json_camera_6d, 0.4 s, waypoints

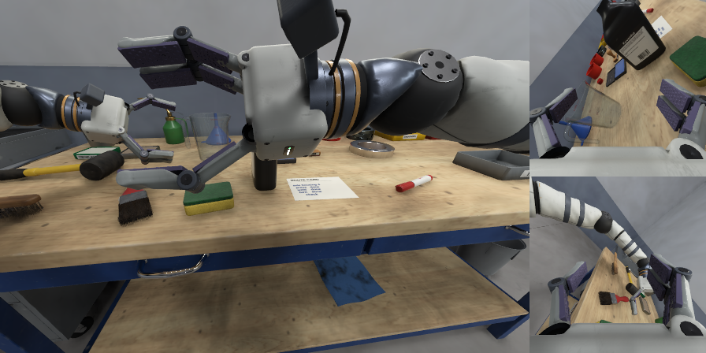R -104 -50 151, -100 9 -3, -10 -96 25, 96. L -211 -106 412, 86 6 51, 9 96 -28, 120. Camera 225, 0 -89 -45
{"right": {"position": [-0.104, -0.050, 0.151], "rotation": [0.004, -0.248, -0.969, -0.097, -0.964, 0.247], "gripper": 0.096}, "left": {"position": [-0.211, -0.106, 0.412], "rotation": [0.509, -0.284, -0.812, 0.094, 0.957, -0.276], "gripper": 0.120}}

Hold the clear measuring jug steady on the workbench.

{"right": {"position": [-0.104, -0.072, 0.178], "rotation": [-0.027, -0.500, -0.866, 0.250, -0.842, 0.478], "gripper": 0.096}, "left": {"position": [-0.208, -0.114, 0.444], "rotation": [0.467, -0.570, -0.677, 0.498, 0.802, -0.332], "gripper": 0.120}}
